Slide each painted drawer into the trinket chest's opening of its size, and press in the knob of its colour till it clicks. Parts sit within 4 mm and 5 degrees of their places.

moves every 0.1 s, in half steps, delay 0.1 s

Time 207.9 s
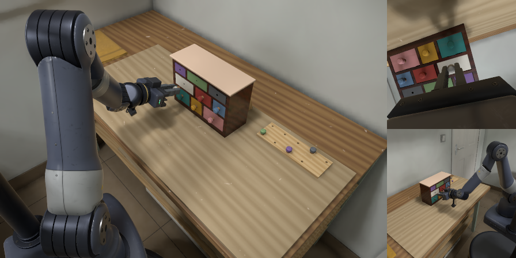C546 R488653452569534563433500574017e445563369

R504498501
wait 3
R501498498
hold
hold
R504498498
R507498500
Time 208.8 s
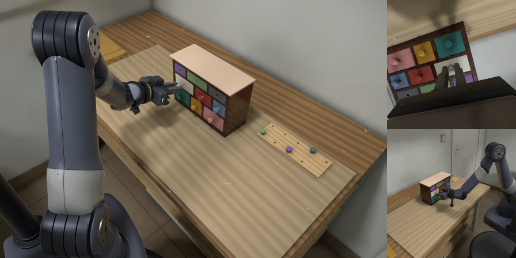C546 R489653453569534563433500574017e446563369

R509498501
R509498504
R508498506
R508498506
R508498506
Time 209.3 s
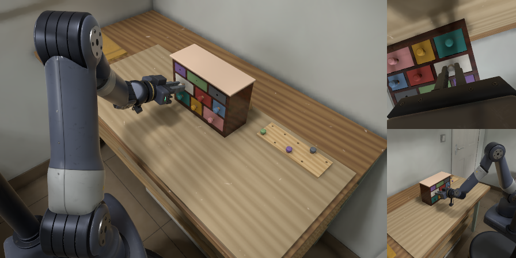C546 R491653454569534563433500574017e447564369

R508500506
R510500507
R501500498
hold
hold
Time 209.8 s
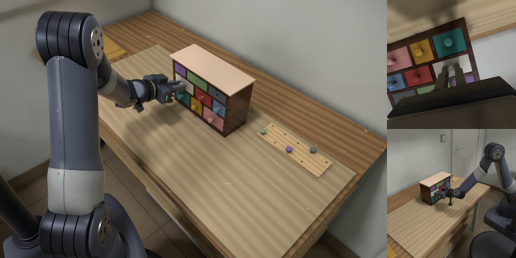C546 R492653455569534563433500574017e447564370

hold
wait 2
R501500498500500500516
hold
hold
R501498498
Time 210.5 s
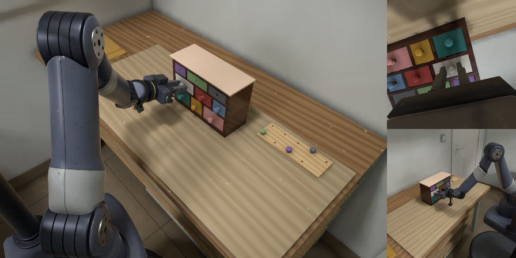C546 R492653455569534563433500574033e447564370

hold
R491496477502504504500
R478492447507512507500
R484482415519528515500
R506472391531546526500
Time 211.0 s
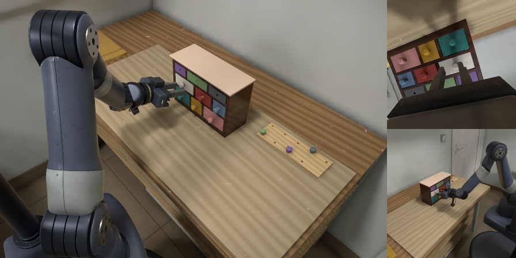C546 R489651442575534556445487582033e444560365

R528466382538556530500
R546468384540560529500
R558472387543562529500
R567474388546564528500
R575476394546564528500
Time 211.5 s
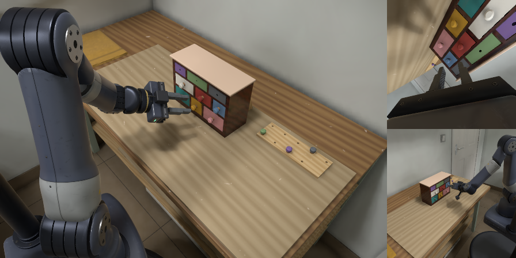C546 R501644415587540528496448585033e446553348

R584476400549566528500
R590482408551568524500
R590488418550568522500
R595494429552568520500
R599496438553568518500
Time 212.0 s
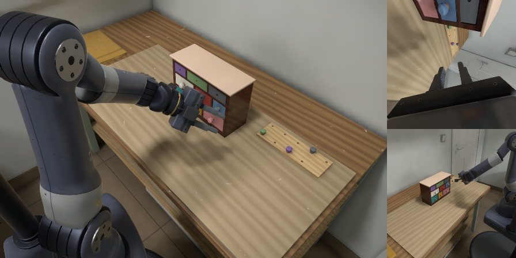C546 R525640392584555497552423538033e451550337

R601500450553568518500
R600504461554568517500
R604508473554568517500
R607512484553568514500
R606522496552568513500
